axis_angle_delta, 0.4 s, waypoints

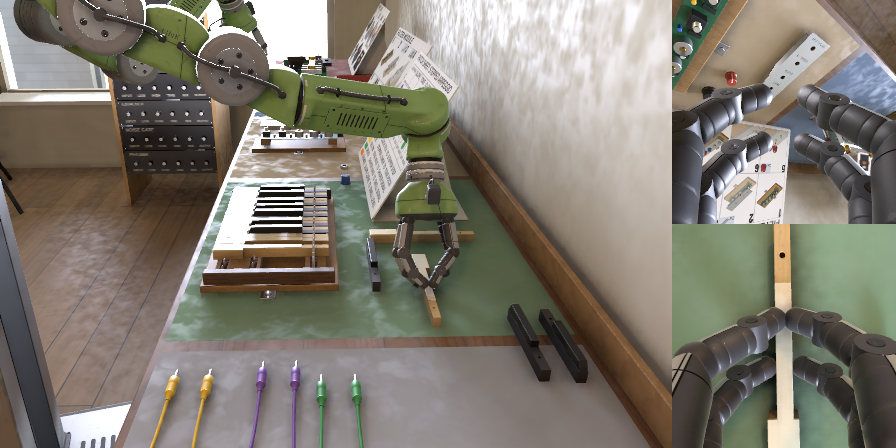R 607 -327 27, -12 -46 -88, -97 26 0, 0, tips 19 -6 147, 18 8 147, -18 13 147, -18 -13 147. L 483 525 238, 32 42 -85, -44 86 26, 15, tips 19 16 146, 18 -16 146, -18 -16 146, -18 15 146. Base. Camera 250 -1051 486, 25 87 -42, 96 -28 0

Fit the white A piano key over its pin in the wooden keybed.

right position: 0.0 0.0 3.5; thumb: 0.0 3.0 -2.1; index: 0.0 -4.0 -3.1; middle: 0.0 -4.3 -3.0; ring: 0.0 4.4 -3.1
left position: 0.0 0.0 0.0; gripper: 1.5; thumb: 0.0 -0.1 0.0; index: 0.0 0.1 0.0; middle: 0.0 0.1 0.0; ring: 0.0 0.0 0.0
